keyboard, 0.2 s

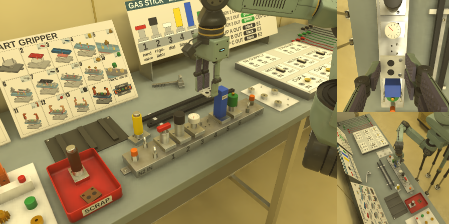R 98 366 680, 0 100 0, -57 0 82, 37. Base. Camera 526, -2 55 84, 100 4 0

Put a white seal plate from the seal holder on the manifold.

> f28 x9
